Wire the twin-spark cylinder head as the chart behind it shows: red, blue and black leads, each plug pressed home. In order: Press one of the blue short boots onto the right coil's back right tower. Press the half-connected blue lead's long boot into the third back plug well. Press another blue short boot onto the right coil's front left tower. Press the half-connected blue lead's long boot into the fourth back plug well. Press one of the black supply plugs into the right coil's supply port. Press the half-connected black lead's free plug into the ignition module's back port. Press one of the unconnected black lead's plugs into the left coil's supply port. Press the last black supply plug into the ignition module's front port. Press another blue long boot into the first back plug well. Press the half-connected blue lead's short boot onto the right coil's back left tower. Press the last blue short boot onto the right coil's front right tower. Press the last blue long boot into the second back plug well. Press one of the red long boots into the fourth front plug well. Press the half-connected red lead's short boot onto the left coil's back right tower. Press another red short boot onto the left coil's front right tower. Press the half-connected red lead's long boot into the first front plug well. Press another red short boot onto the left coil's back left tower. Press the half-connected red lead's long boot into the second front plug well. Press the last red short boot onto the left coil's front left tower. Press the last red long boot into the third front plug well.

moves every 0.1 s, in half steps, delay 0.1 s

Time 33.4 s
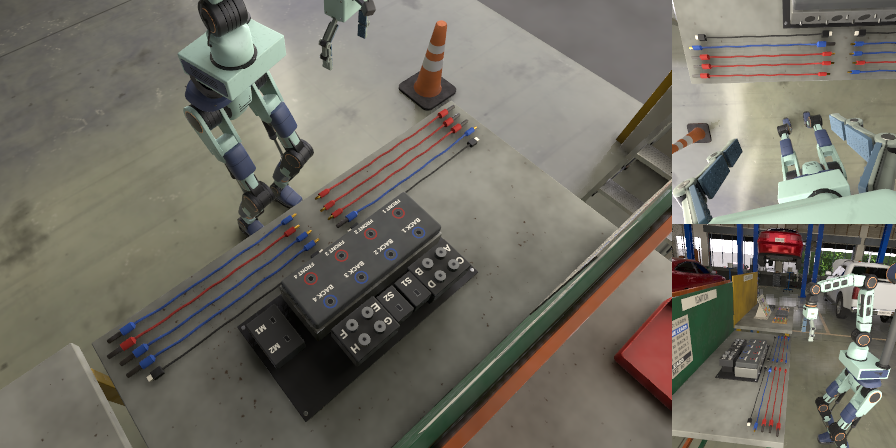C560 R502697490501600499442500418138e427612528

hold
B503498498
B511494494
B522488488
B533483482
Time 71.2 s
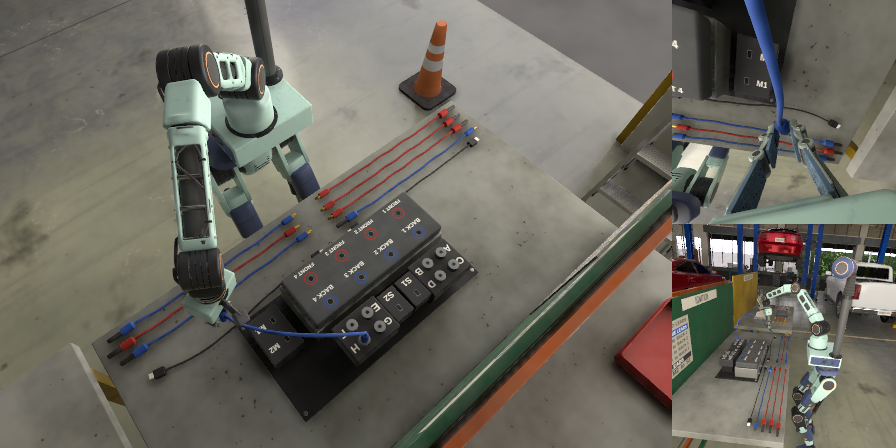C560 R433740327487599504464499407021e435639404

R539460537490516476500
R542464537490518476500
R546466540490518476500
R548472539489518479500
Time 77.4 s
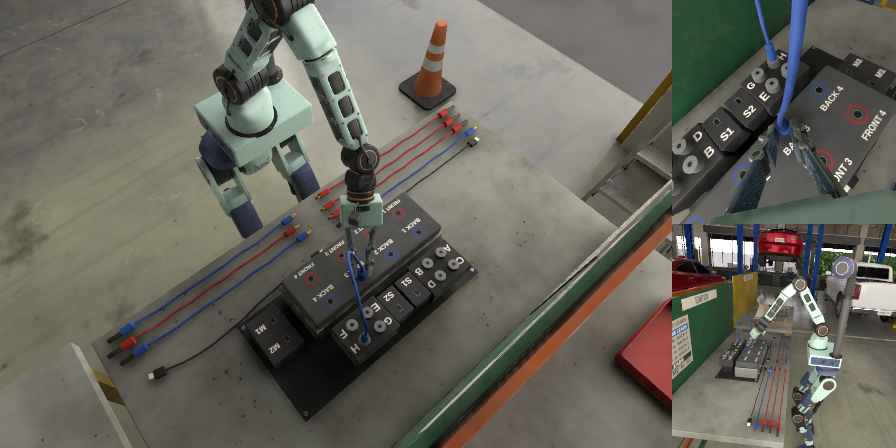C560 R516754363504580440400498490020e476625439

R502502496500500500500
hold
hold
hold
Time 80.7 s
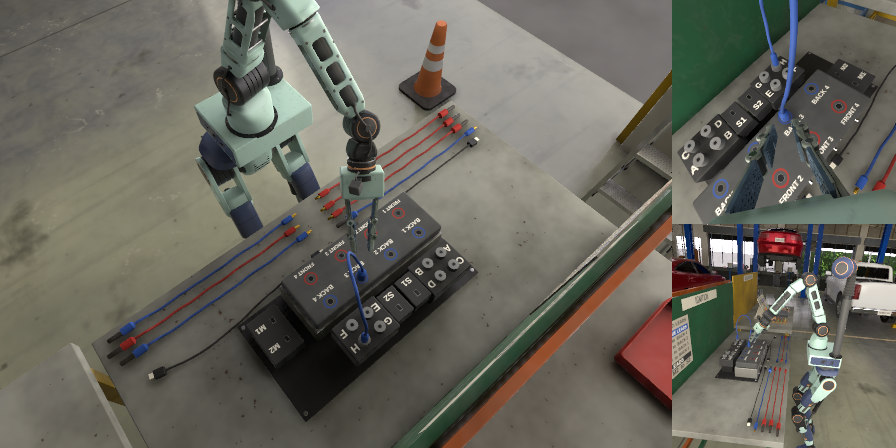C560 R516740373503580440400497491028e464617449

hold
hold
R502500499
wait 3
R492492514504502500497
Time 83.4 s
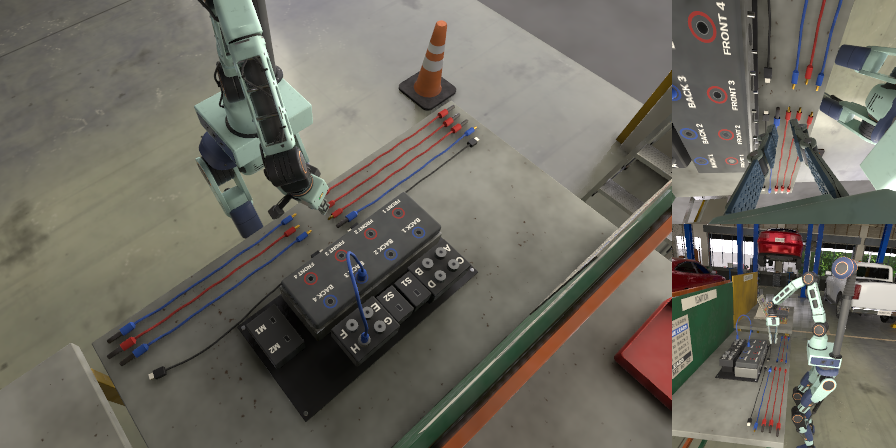C560 R489740401517594530412500548025e449617440

R472526504524518485500
R472528504524518485500
R472532504524518482500
R472536501523518483500
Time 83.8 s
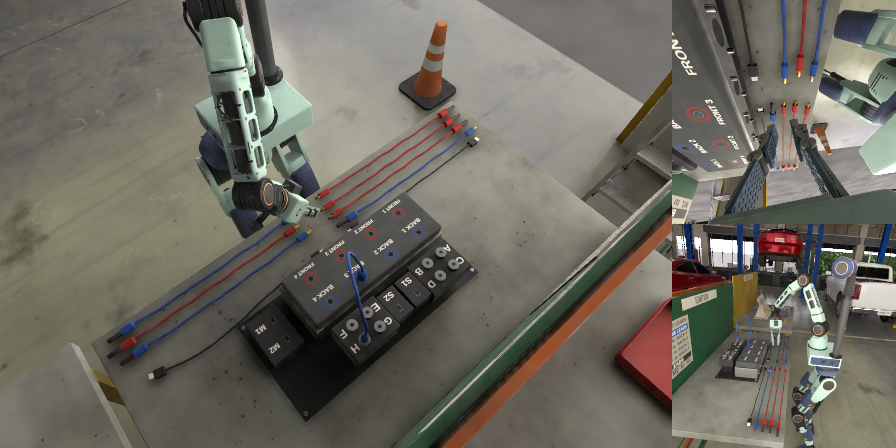C560 R483745401530586541419501558025e446621429

R474540500523518483500
R475550501522518482500
R476558499519518481500
R477560498515516483500e454564430
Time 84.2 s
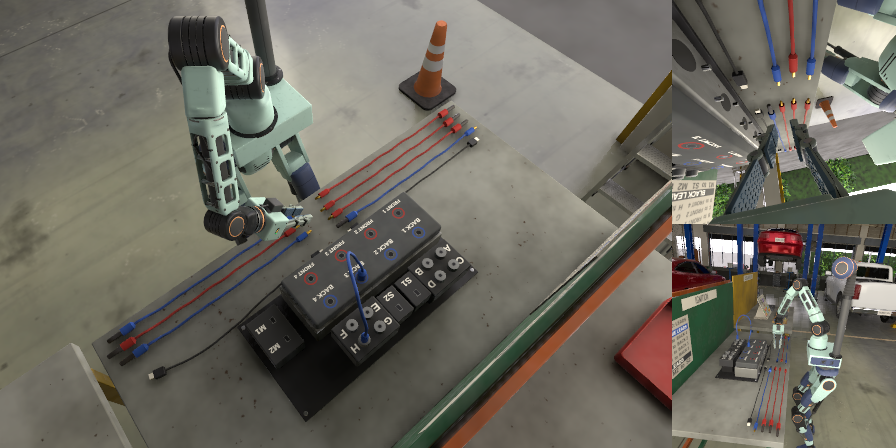C560 R477755401550571550429500570025e440631413

R481560500513512487500
R488554500509508492500
R493546497504504495500
R496536498
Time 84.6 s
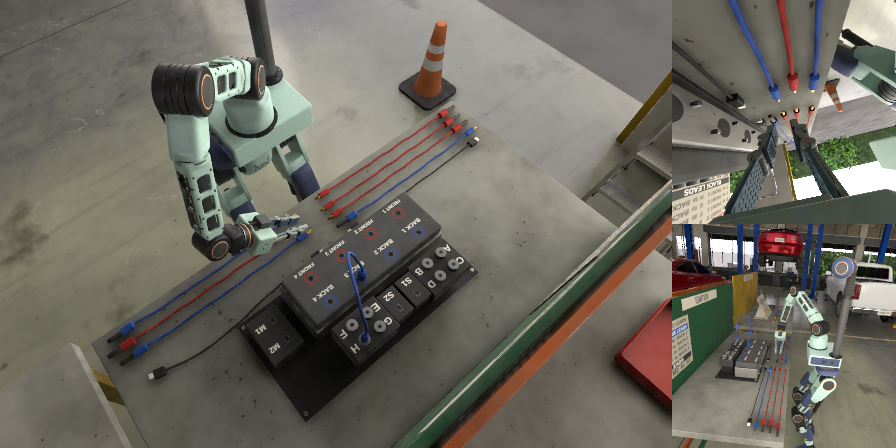C560 R474767401560561552435500576025e432645399

R497526499
R500512500498502501500
R500504500
hold
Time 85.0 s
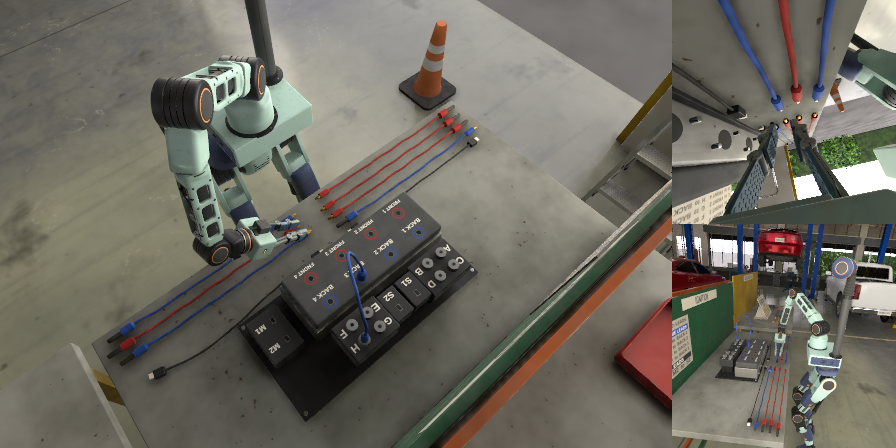C560 R473771400561560551435501576025e430650396

hold
R500506500
R503514501
R504522500500498500500
R503526501
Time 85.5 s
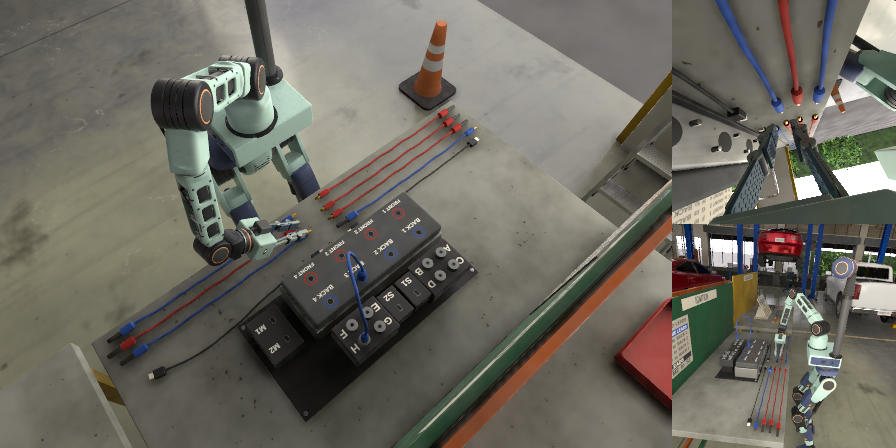C560 R474773400561561551435501576025e430651395

R503528501501498502500
R502528499
R500526500
R498522501
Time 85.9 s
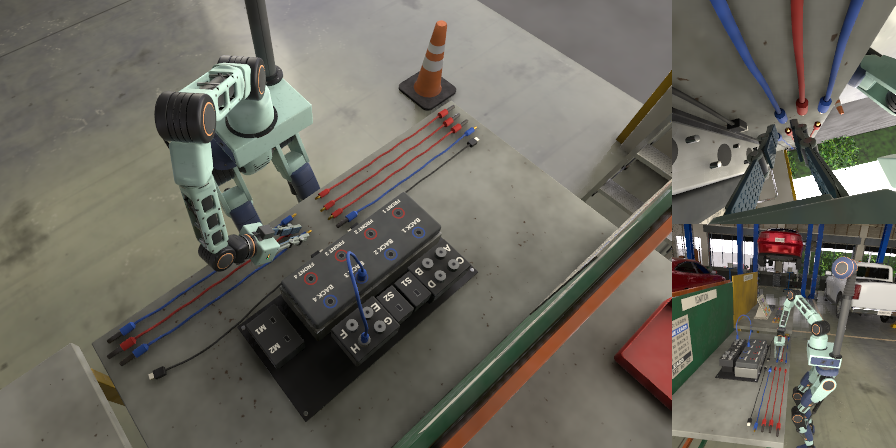C560 R474779400560561552434500575025e431656392

R500516500
R500508500
R500504500
hold
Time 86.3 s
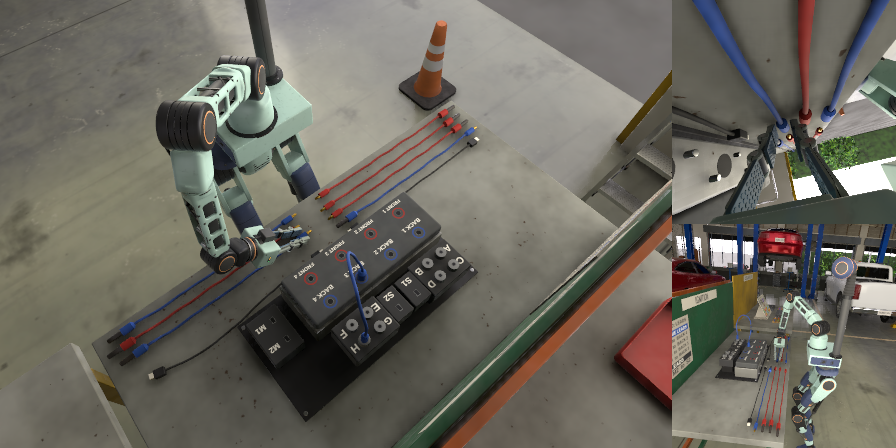C560 R474783400560561552434500575025e430659390

hold
hold
R500500500500500500483
hold
hold
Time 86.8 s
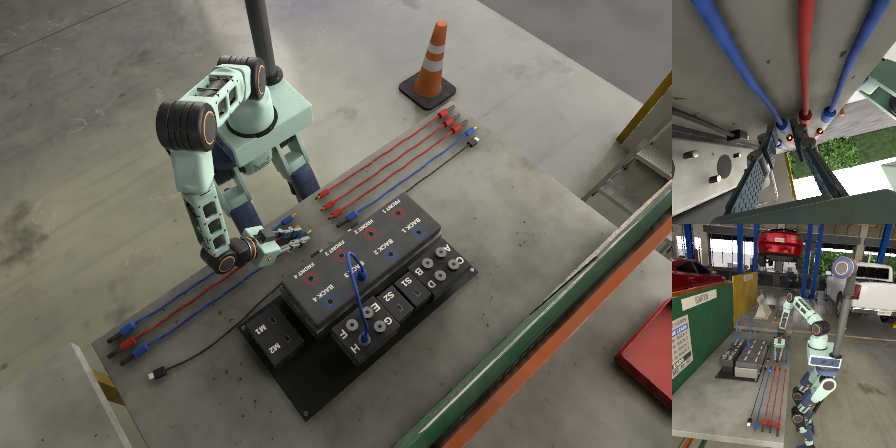C560 R474783400560561552434500575022e430659390

hold
hold
hold
hold
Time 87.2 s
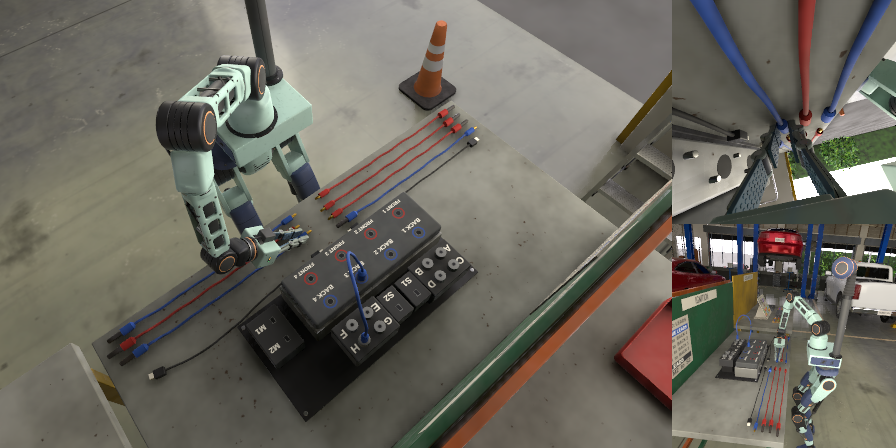C560 R474783400560561552434500575016e430659390

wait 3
R500490500
R500478500498500501500
R499464498497500502500
R499452498498498504500
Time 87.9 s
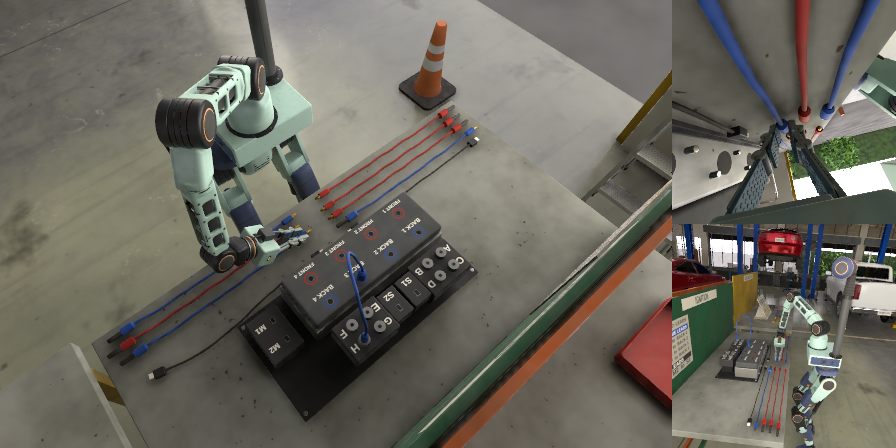C560 R474781400560561552434500575016e431656391

R498438497496494505500
R499428494494492506500
R498426489494490509500
R500430488492488510500
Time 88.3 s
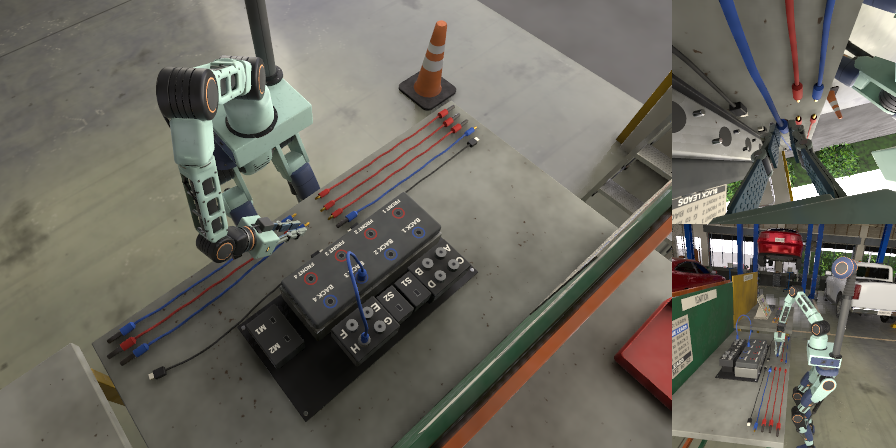C560 R474768400555566551432500573016e434644400

R501430483489484512500
R502432480487480513500
R500436477484478512500
R499442475484476512500
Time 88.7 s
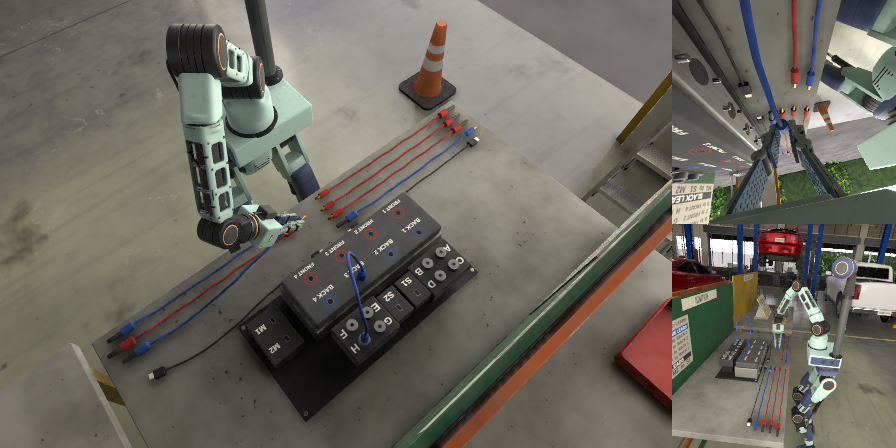C560 R473753396543575550424500565016e440632412

R497448476484474512500
R496452474483474511500
R496460474482476509500
R497466476482474509500
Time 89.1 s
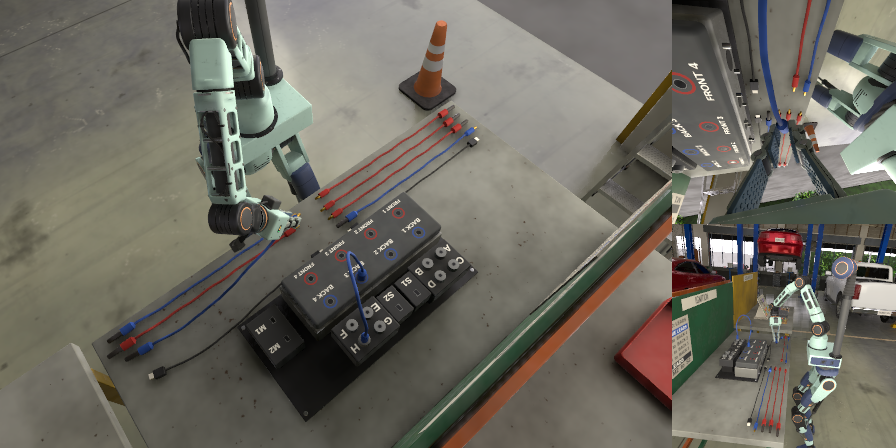C560 R473743392529583548414500552016e444625422

R500470474480474510500
R499470472481474507500
R497474473481474507500
R497476473480472505500
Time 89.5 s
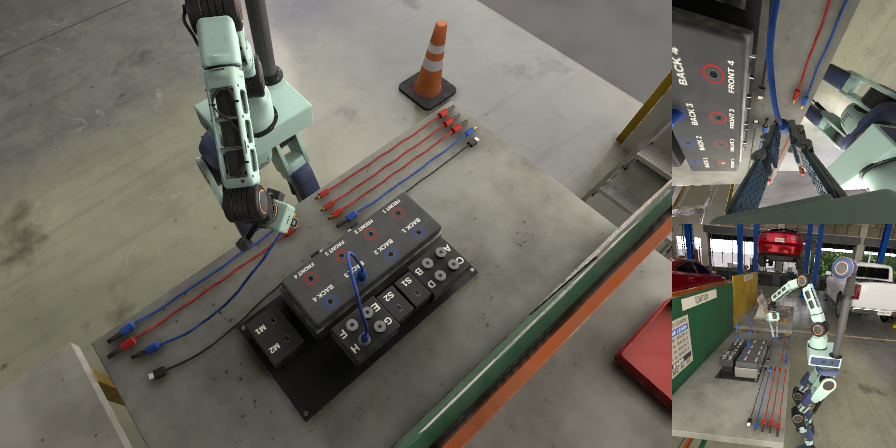C560 R471735386513592538405500532016e446622428

R497480473482472504500
R496482474480474503500
R496484474480474503500
R499484475482472502500
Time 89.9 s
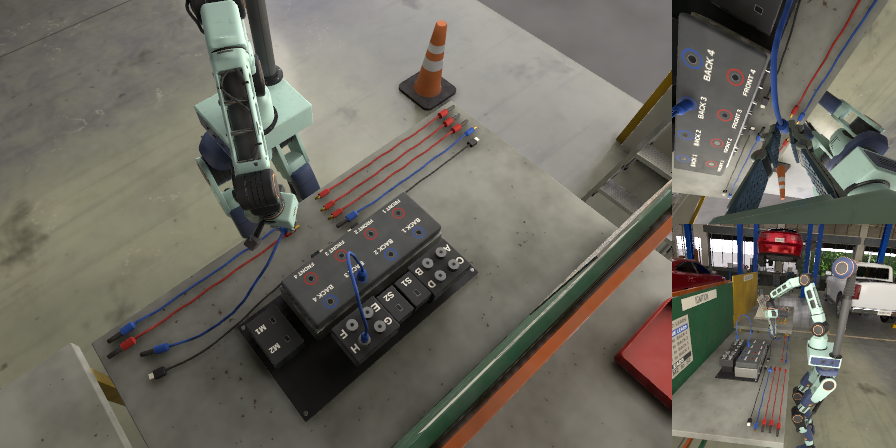C560 R470731380503597526401500512016e447619433

R497488473481472500500
R497490473480472498500
R495490477482472497500
R495492477482472497500
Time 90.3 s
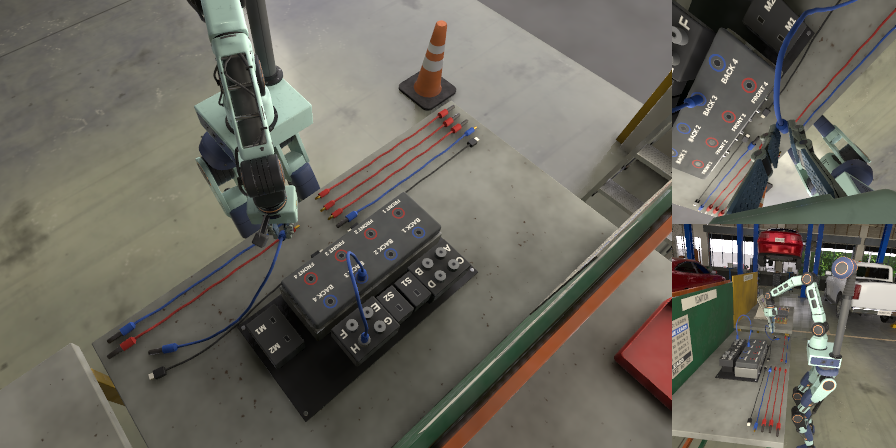C560 R469728375499599512400500491016e447617437

R496494474483472496500
R497494473483472496500
R497494473483472496500
R499496472484472493500
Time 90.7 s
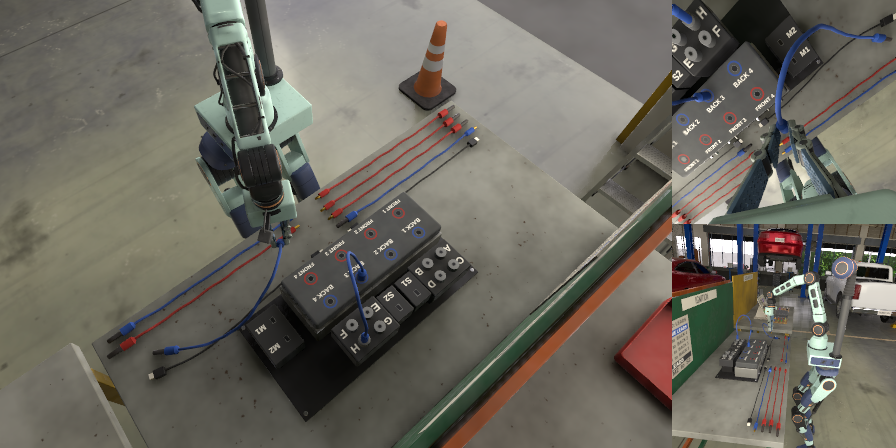C560 R467727369500600499405500470016e445616441

R501498471484472493500
R502500473486472492500
R502500473485470491500
R502500473485470491500
